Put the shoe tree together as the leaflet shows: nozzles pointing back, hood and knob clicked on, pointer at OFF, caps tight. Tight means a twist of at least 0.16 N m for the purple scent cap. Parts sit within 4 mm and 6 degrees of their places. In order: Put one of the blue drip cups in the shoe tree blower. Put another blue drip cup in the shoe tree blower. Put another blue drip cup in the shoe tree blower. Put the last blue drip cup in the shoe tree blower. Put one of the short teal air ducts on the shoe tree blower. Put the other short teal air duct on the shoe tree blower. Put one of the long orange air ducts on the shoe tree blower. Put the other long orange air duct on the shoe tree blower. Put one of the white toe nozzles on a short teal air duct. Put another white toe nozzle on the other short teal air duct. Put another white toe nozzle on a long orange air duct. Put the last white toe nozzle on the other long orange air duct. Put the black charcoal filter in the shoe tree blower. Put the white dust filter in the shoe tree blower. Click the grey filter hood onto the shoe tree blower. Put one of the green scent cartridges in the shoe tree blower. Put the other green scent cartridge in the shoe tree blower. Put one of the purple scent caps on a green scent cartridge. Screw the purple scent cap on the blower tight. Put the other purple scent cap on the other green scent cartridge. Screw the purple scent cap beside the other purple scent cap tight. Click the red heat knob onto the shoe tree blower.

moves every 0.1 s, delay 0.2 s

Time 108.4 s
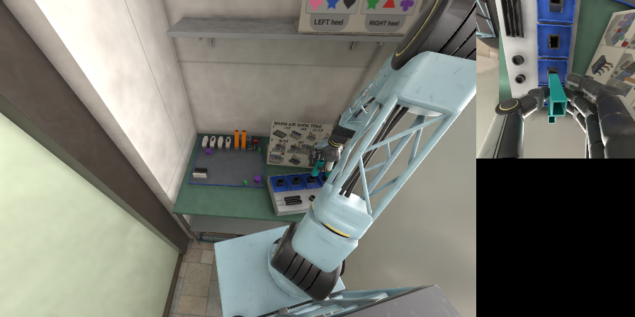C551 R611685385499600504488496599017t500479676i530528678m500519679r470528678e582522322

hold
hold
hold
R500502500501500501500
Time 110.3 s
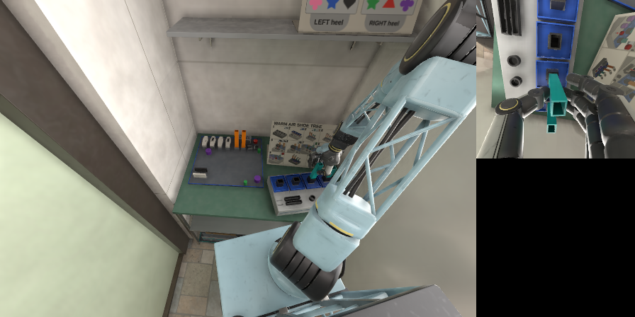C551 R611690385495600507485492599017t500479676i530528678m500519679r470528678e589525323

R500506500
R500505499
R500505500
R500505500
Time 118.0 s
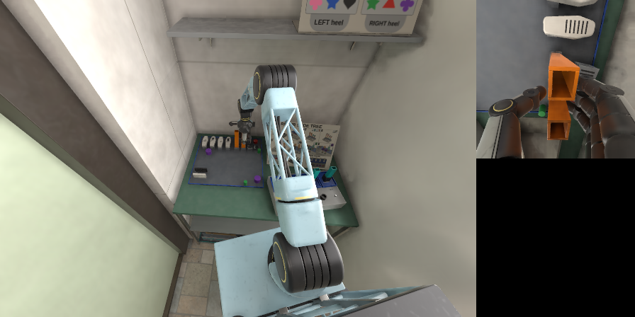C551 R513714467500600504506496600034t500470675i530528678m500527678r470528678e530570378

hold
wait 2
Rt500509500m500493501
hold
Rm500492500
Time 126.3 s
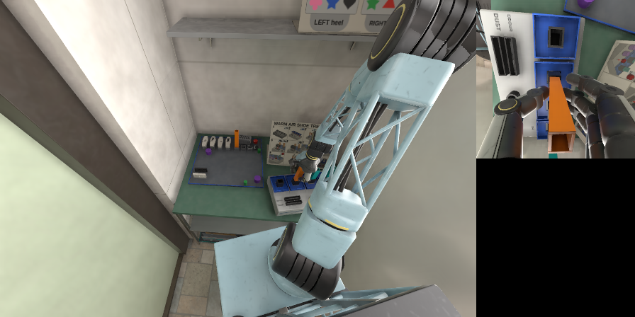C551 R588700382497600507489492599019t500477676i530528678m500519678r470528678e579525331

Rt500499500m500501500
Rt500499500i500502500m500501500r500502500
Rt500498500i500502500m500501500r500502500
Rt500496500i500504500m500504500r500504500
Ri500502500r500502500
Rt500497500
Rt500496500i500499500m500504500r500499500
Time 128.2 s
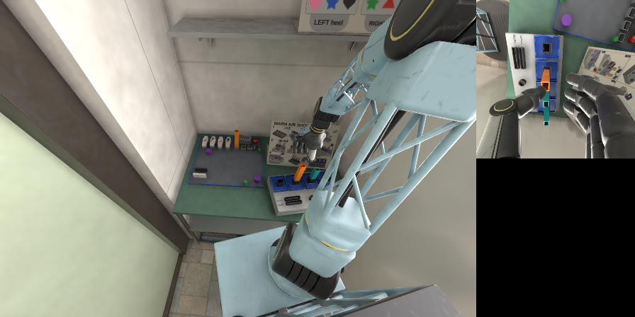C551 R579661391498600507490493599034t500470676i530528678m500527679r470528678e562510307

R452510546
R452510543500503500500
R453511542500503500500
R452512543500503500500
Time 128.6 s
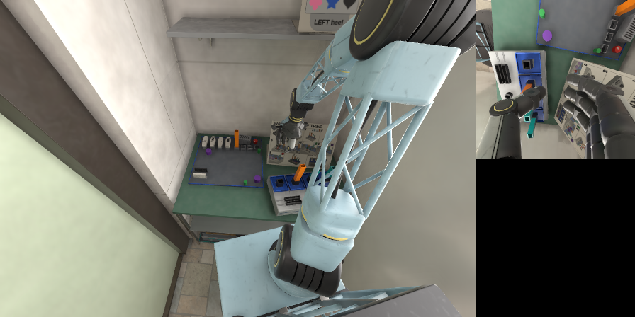C551 R560665409499600506494494600034t500470676i530528678m500527679r470528678e558516322

R451511545501503500500
R451511546501503500500
R452512547500502500500
R453512547500502500500
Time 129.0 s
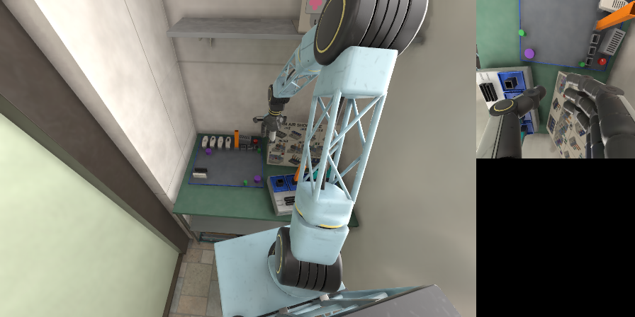C551 R541670427499600505498495600034t500470676i530528678m500527679r470528678e550524337

R454511546500503500500
R454509544501503500500e479528533
R454509544501503500500
R454510545501503500500
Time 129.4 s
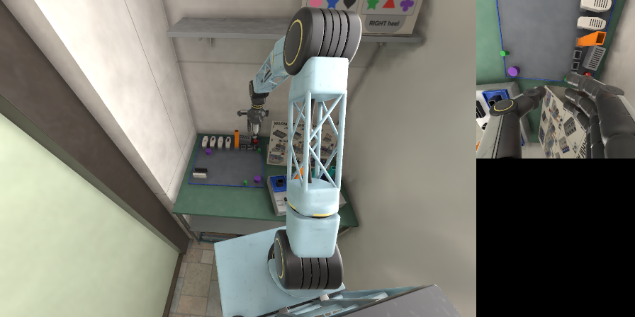C551 R522674446500600504502496600034t500470676i530528678m500527679r470528678e541536353

R456513545
R460517541501501500500
R470521532501501500500
R483523518
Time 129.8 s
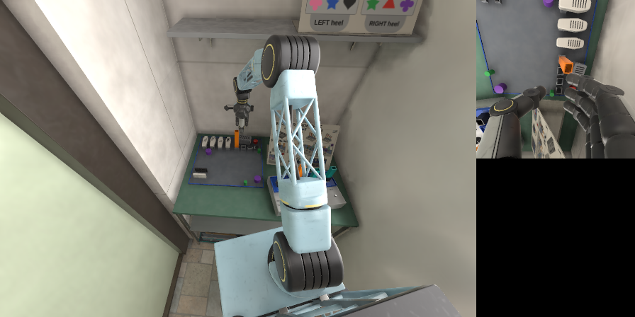C551 R504680463500600503505497600034t500470676i530528678m500527679r470528678e531551366

R494521507
R500512500
hold
hold
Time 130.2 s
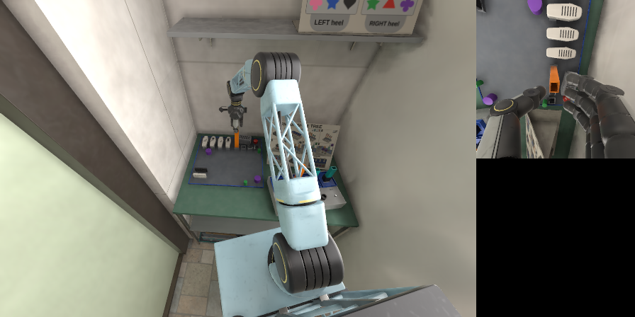C551 R499688468500600504506496600034t500470676i530528678m500527679r470528678e527558371

hold
hold
R501505500
R502510500
R502516499
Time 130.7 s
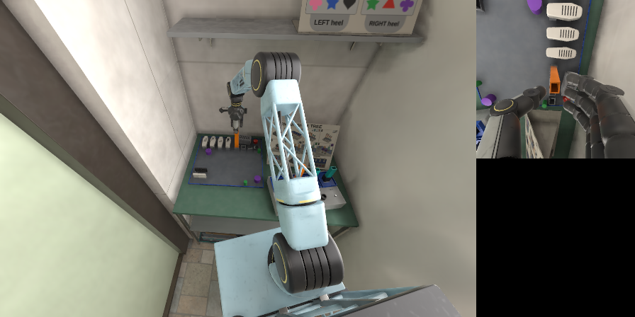C551 R500688468500600504506496600034t500470676i530528678m500527679r470528678e528558371

R500520499
R500529498
R501538499
R502544499
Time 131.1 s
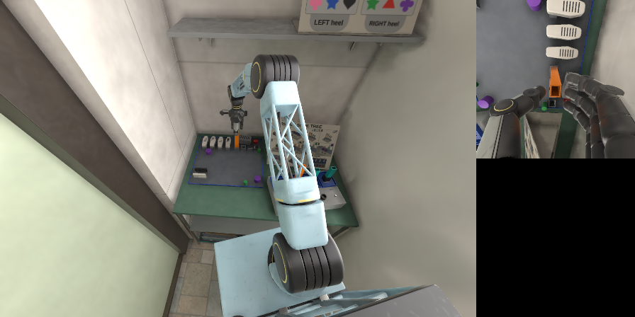C551 R500695468500600504506496600034t500470676i530528678m500527679r470528678e527562373

R501542500
R499534500
R499524500
R499511501
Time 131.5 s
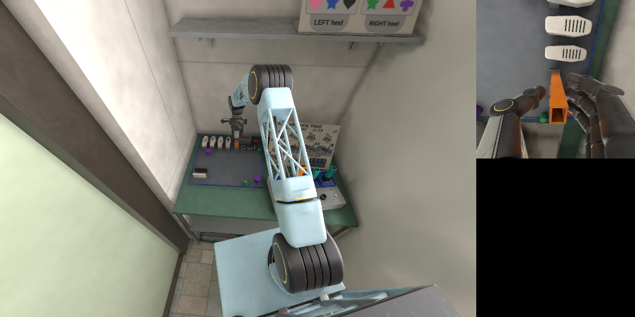C551 R500710467500600504506496600034t500470676i530528678m500527679r470528678e526569377

R500504500
hold
hold
Rt500509500m500492500
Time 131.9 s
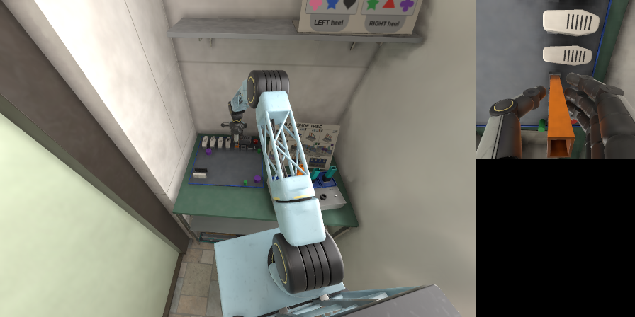C551 R500716468500600504506496600034t500470676i530528678m500527679r470528678e525573379

hold
Rm500492500
Rm500494499
Rt500503499m500494499
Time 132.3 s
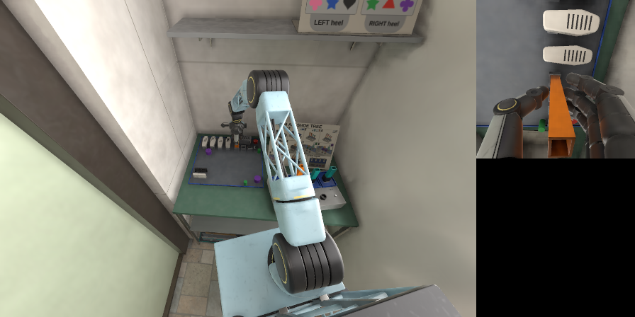C551 R500716468500600504506496600020t500477676i530528678m500521679r470528678e525573379

Rt500505499m500492498
Rt500506498m500489497
Rt500508497m500489497
Rt500509497m500488496
Rt500510496m500487495
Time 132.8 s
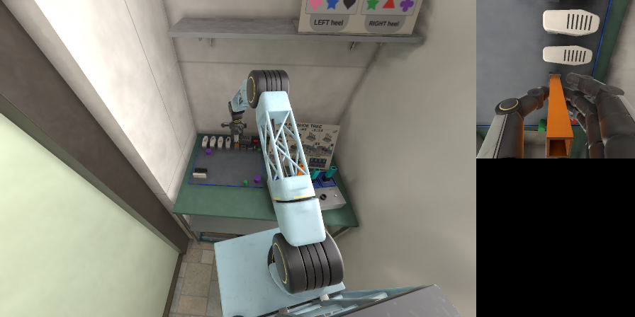C551 R500716468500600504506496600017t500478676i530528678m500518679r470528678e525573379

hold
hold
R500489500
R501477498
R505463491
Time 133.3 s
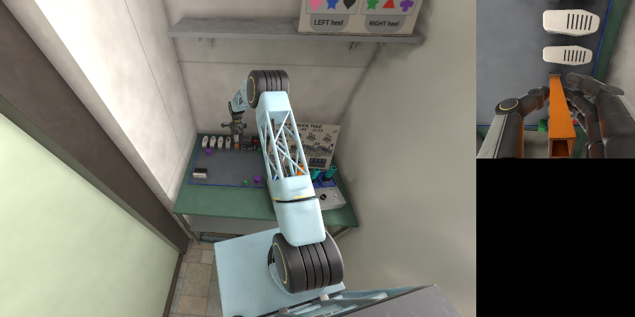C551 R500715467500600504506496600017t500479676i530528678m500519679r470528678e525572379

R512459481500499500500
R523465467500498500500e521456475
R533477454500497500500e526456473
R539484447499497500500e526457470
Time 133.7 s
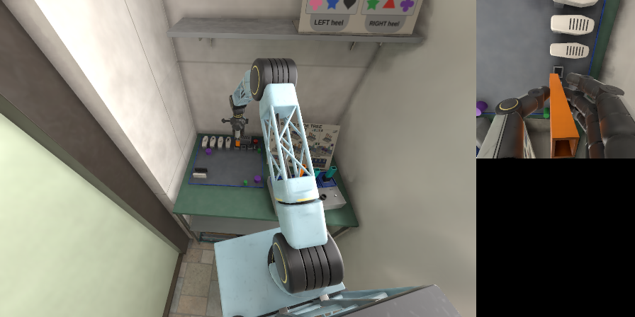C551 R505700461500600505504495600017t500479676i530528678m500519679r470528678e530558371

R538484445499497500500
R538484445499497500500
R540485445499496500500
R542486445498496500500
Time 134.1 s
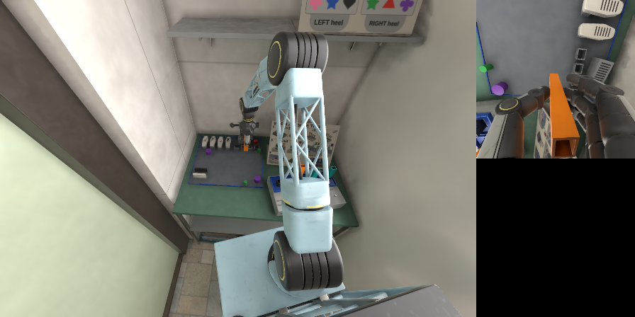C551 R520694439500600506500494600017t500479676i530528678m500519679r470528678e539541358

R541487445498496500500
R540489445498497499500
R538490445499497499500
R538490446499497500500
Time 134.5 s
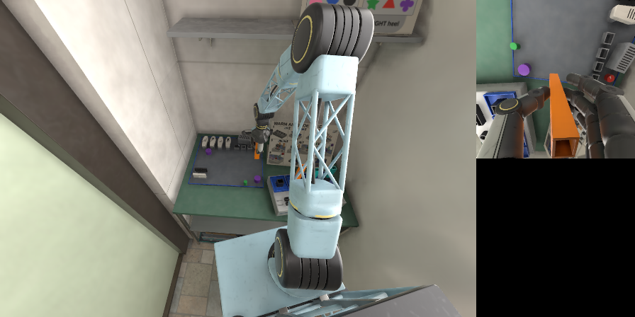C551 R534689419499600505495495600017t500479676i530528678m500519679r470528678e547531347

R539488446499496500500
R541488446499496500500
R540490447499497500500
R535497452499498500500
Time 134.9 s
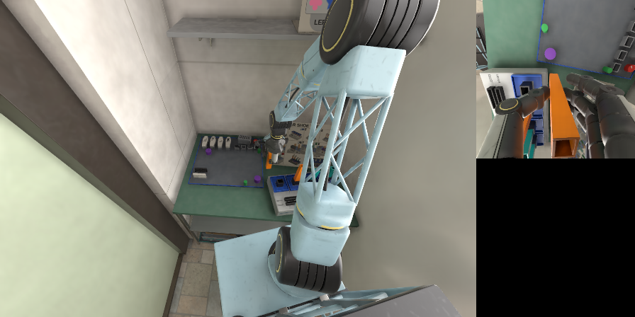C551 R551684395499600505489495599017t500479676i530528678m500519679r470528678e556519327

R528505462
R517514478
R507518492498500499500
R501513500
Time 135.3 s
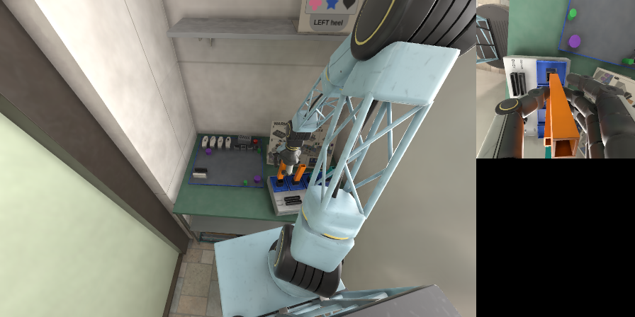C551 R562685380499600505488495599017t500479676i530528678m500519679r470528678e560515319

hold
hold
hold
hold
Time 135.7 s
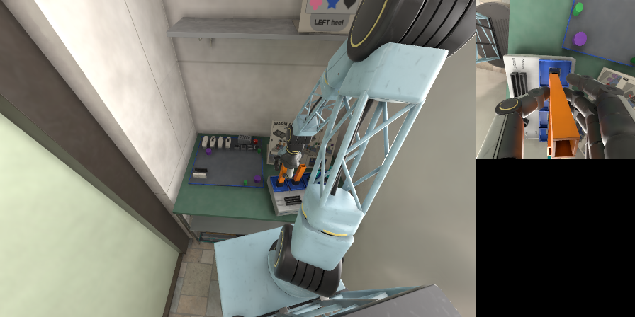C551 R563689379500600504487496599017t500479676i530528678m500519679r470528678e561517323

R500500500
hold
hold
hold
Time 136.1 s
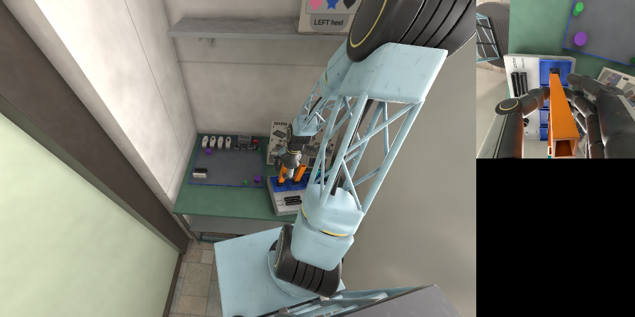C551 R563689379500600504487496599017t500479676i530528678m500519679r470528678e561517323

R500500499503499501500
R501501498505498502500
hold
hold
hold
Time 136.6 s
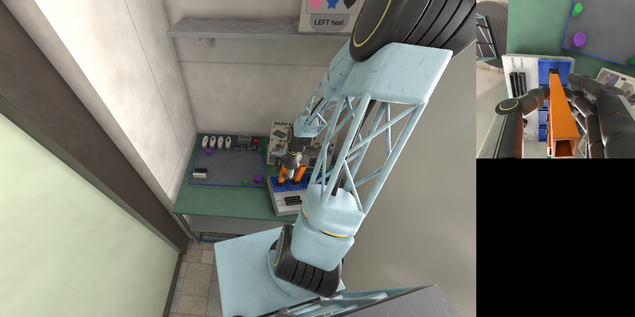C551 R564689378498600508486492599017t500479676i530528678m500519679r470528678e563517322

hold
R500499500
hold
hold
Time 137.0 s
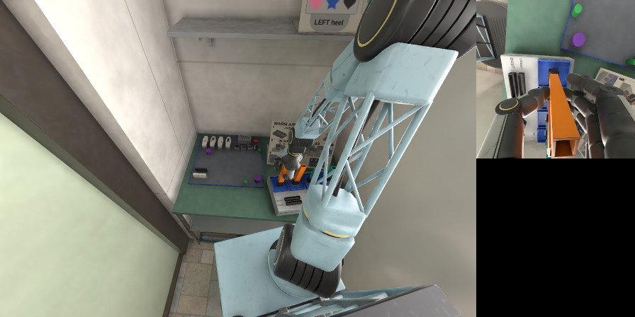C551 R563689378498600508486492599017t500479676i530528678m500519679r470528678e563517322

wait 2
R500501501
R500502501
R500503501
R500505500
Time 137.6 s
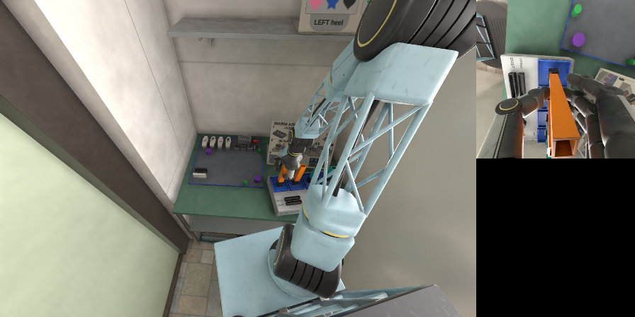C551 R563689379498600508486492599017t500479676i530528678m500519679r470528678e563517322

R499506500
R499506500
R500505500
R500505500
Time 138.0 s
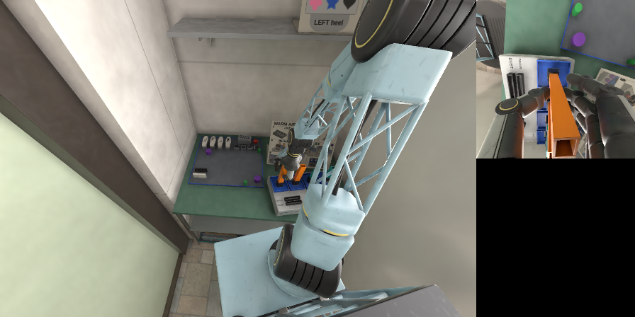C551 R563692379498600508486492599016t500479676i530528678m500519679r470528678e564518324

R500506501
R500506501
R500506500
R499506500t500500501m500497499
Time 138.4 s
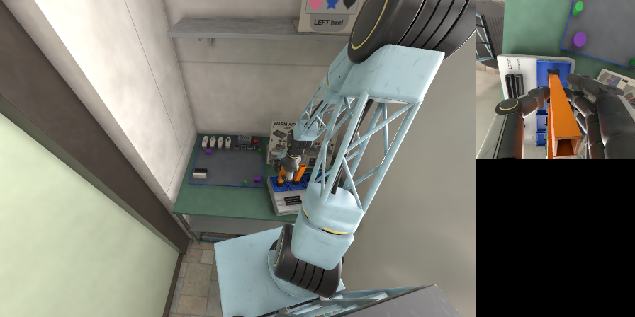C551 R563694379498600508486492599016t500479676i530528678m500519679r470528678e564519327

R499506500m500494498
R499505501m500492497
R500505500t500502500m500490496
R500506500t500505499m500489496
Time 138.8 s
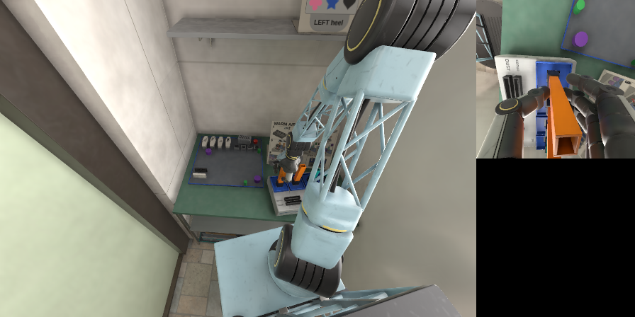C551 R563696379498600508486492599018t500477677i530528678m500519679r470528678e564521329

R500507500t500507497m500488495
R500506501
R499505501
R499505501t500503499m500499500
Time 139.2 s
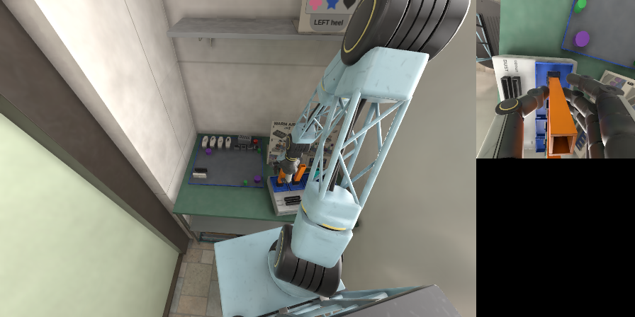C551 R563699379498600508486492599017t500477677i530528678m500518678r470528678e564522332

Rt500505499m500498500
R500499500t500507498m500497499
Rt500509498m500495499
Rt500511497m500493498
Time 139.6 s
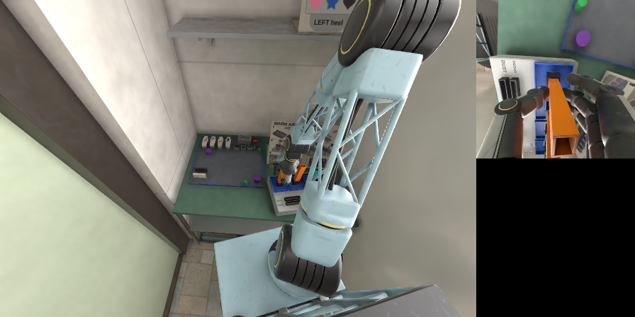C551 R563700379498600508486492599018t500477676i530528678m500518679r470528678e564523333

Rt500512497m500491497
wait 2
R500498501t500500499m500498499
Rt500500499m500499500
R500498501t500500499m500500499
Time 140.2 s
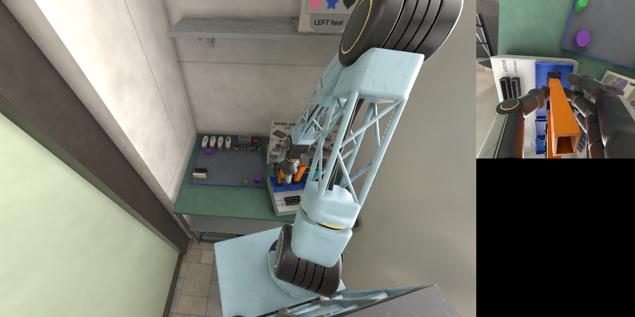C551 R563700379498600508486492599018t500478677i530528678m500519679r470528678e564523332

Rt500501500i500501500m500501500r500501500
Rt500501500i500502500r500502500
Rt500499500m500502500
Rt500498500i500504500m500503500r500504500
Rt500494499i500505500m500507500r500505500
Rt500492499i500503500m500507500r500503500
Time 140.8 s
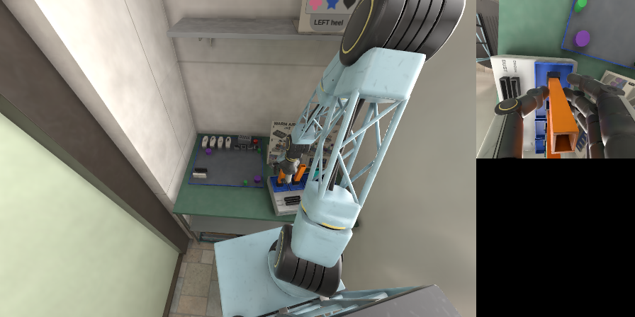C551 R563699379498600508486492599022t500475677i530529678m500521679r470530678e564522332

Rt500495499i500501500m500505499r500501500
Rt500499499i500499500m500502499r500499500
R501496500t500497500i500502500m500504500r500502500
R501486499t500494500i500505500m500507500r500506500
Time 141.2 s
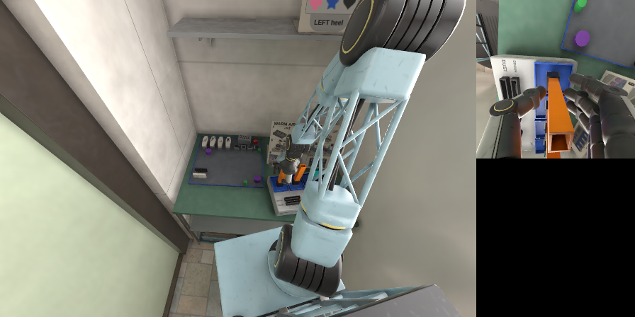C551 R563699379498600508486492599035t500469676i530533678m500527678r470533678e564522332

R501472499t500491500i500509500m500510500r500509500
R499457498t500489500i500511500m500511500r500511500
R498446499t500488500i500511500m500511500r500511500
R498438501t500488500i500512500m500511500r500511500
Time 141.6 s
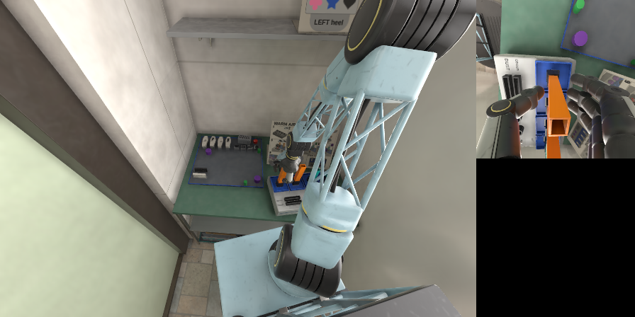C551 R563692379498600508486492599049t500463676i530539678m500536678r470539678e563517322

R492441509t500488500i500512500m500511500r500511500
R479456523t500488500i500512500m500512500r500512500
R467479537499502500500t500487500i500511500m500512500r500512500
R461504546498503500500t500487500i500511500m500512500r500512500
